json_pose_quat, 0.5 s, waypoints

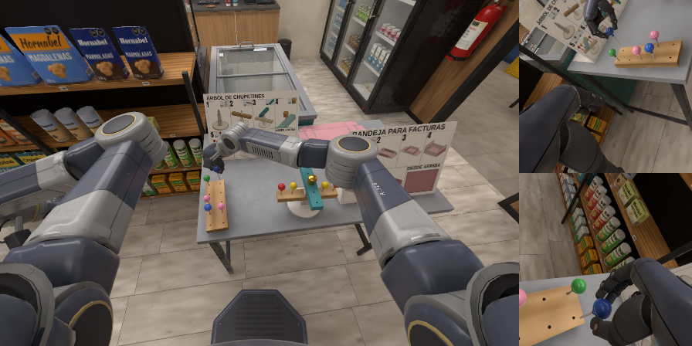R 573 168 948, 0 -1 -100, 56 83 0, 24, tips 15 27 124, 24 65 126, 7 66 126, -10 41 62, -21 40 57. L 335 439 1021, -1 0 -100, -84 55 1, 96, tips 15 12 123, 21 -106 124, 4 -106 125, -13 -107 122, -28 -104 102. Base. Head 0 52. Camera 110 2 1518, 61 0 -79, 0 -100 0
{"right": {"position": [0.573, 0.168, 0.948], "rotation": [0.001, 0.294, 0.956, -0.002], "gripper": 0.024, "thumb": [0.015, 0.027, 0.124], "index": [0.024, 0.065, 0.126], "middle": [0.007, 0.066, 0.126], "ring": [-0.010, 0.041, 0.062], "little": [-0.021, 0.040, 0.057]}, "left": {"position": [0.335, 0.439, 1.021], "rotation": [0.003, 0.474, -0.880, -0.001], "gripper": 0.096, "thumb": [0.015, 0.012, 0.123], "index": [0.021, -0.106, 0.124], "middle": [0.004, -0.106, 0.125], "ring": [-0.013, -0.107, 0.122], "little": [-0.028, -0.104, 0.102]}, "base": [0.000, 0.000, 0.000], "head": [0.001, 0.908]}

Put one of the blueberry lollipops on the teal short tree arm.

{"right": {"position": [0.571, 0.168, 0.990], "rotation": [0.000, 0.294, 0.956, -0.003], "gripper": 0.009, "thumb": [0.016, 0.030, 0.123], "index": [0.023, 0.064, 0.125], "middle": [0.007, 0.064, 0.125]}}
